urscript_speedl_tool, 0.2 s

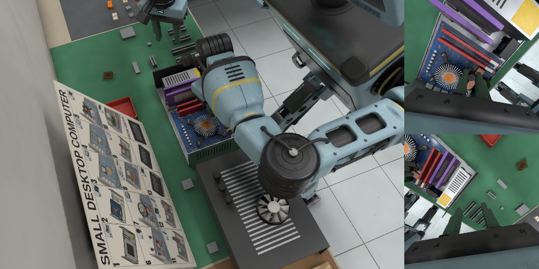R -108 685 720, 1 100 0, -96 1 26, 43. L 14 782 557, 0 100 0, 75 0 66, 17. Base. Camera 1641, -2 86 51, 100 2 0

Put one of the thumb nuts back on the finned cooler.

speedl(in_tool([0.000, 0.000, 0.000, 0.00, 0.00, 0.00]), a=5) # right
rq_move(156) # right
speedl(in_tool([-0.004, 0.001, 0.000, 0.00, -0.01, -0.33]), a=5) # left
rq_move(181) # left
set_base([0.000, 0.000, 0.00])
